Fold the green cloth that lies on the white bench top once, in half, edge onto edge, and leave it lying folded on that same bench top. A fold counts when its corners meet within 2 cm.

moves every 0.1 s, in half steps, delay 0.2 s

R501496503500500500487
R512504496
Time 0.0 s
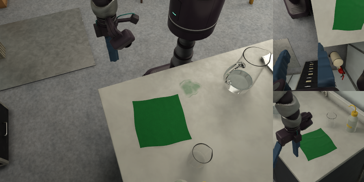C558 R469657386500600500531500405116e502547423

R529518485497502501474
R547532473496504499500
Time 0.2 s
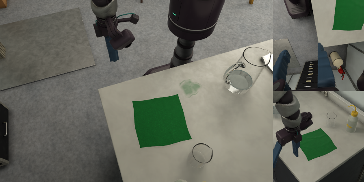C558 R469657385500600501531500405113e502547423

R558542464494506498487
R566548458493508500500
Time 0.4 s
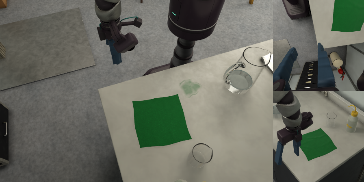C558 R475662382501600499529499404090e505549420

R570550460493508500484
R569550457493506500500
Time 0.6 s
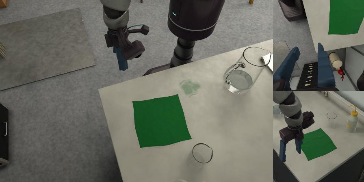C558 R482668377501600497526497404077e510552416

R569550457493506500484
R569550454493506500500
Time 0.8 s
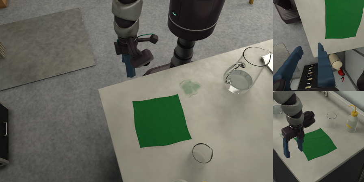C558 R487672374502600495524495403064e512554415

R569548457493506500484
R571550458491506499500
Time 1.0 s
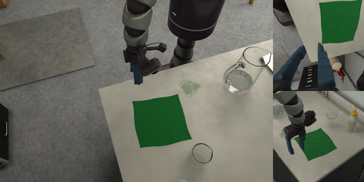C558 R495678369501600493522493403051e517558411

R568550459491508499500
R561546466492506497500
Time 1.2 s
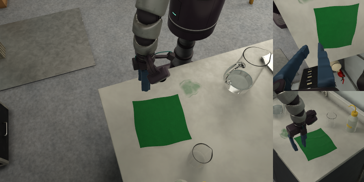C558 R502684364501600491520491402038e521562408

R549534470493504500500
R530518484
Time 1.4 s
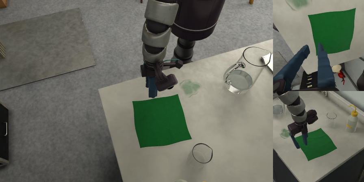C558 R510690359502599489517489402038e525567405

R515506496
R502498501
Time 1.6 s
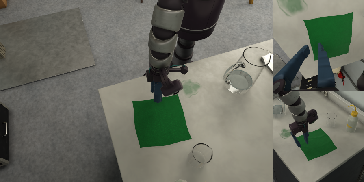C558 R514694356501599487515487402038e529570403

R501496503498500499500
R501496503
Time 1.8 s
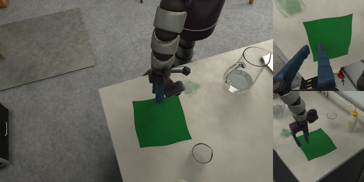C558 R515694356501599487515487402038e530571402

hold
R501510503
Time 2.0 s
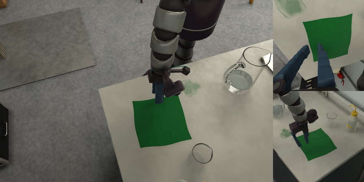C558 R515694356502599486515486402038e530571402

R501530503
R500538500
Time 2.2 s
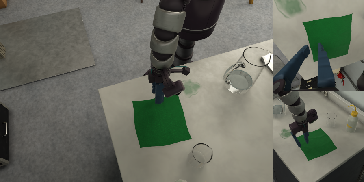C558 R515695356502599486515486402038e530571402

R500530500
R500522500
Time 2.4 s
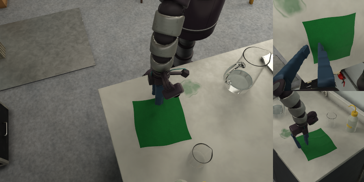C558 R515700356502599487515487402038e528576401

R502518501
R502510501
